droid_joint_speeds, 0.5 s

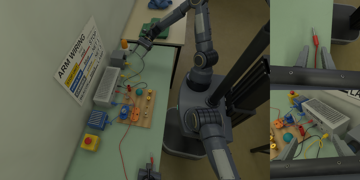R joints 50 30 28 103 46 47 59, 511 -244 204, 48 75 -45, 85 -53 0, 80. L joints 104 61 79 96 134 -81 -105, 291 445 61, 2 -57 -82, -100 -3 0, 28. Torso joints 504. Base. Camera 288 509 982, 19 -49 -85, -97 -22 -8

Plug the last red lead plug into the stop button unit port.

[0.00, 0.00, 0.00, 0.00, 0.00, 0.00, 0.00, 0.28, 0.19, 0.01, -0.02, 0.24, -0.01, 0.36, 0.31, 0.81, 0.000, 0.000, 0.000, 0.000]
